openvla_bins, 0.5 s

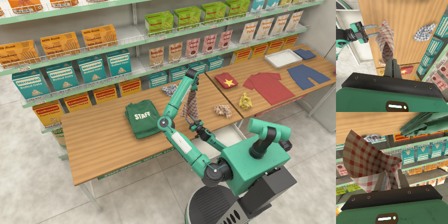R 170 48 1766, -58 -65 50, -82 42 -39, 34. L 180 -161 1592, 12 40 91, -26 -87 42, 2. Base. Camera 2359, 4 -63 -77

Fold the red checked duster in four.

124 123 132 128 128 128 78 128 128 128 128 128 128 8 128 128 128
